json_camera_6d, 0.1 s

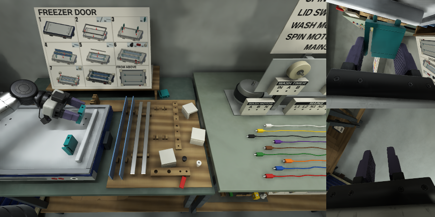R 331 307 49, 27 41 87, 72 52 -46, 25. L -335 10 613, 83 37 41, -3 -71 71, 55. Base. Head 44 48. Camera 624, 0 -67 -74
{"right": {"position": [0.331, 0.307, 0.049], "rotation": [0.638, -0.755, 0.152, 0.720, 0.515, -0.464], "gripper": 0.025}, "left": {"position": [-0.335, 0.010, 0.613], "rotation": [-0.552, 0.603, 0.575, -0.033, -0.705, 0.708], "gripper": 0.055}, "base": [0.000, 0.000, 0.000], "head": [0.761, 0.840]}

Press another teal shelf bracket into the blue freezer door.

{"right": {"position": [0.331, 0.307, 0.049], "rotation": [0.638, -0.755, 0.152, 0.720, 0.515, -0.464], "gripper": 0.025}, "left": {"position": [-0.343, 0.008, 0.620], "rotation": [-0.436, 0.635, 0.638, -0.026, -0.718, 0.696], "gripper": 0.046}, "base": [0.000, 0.000, 0.000], "head": [0.759, 0.840]}
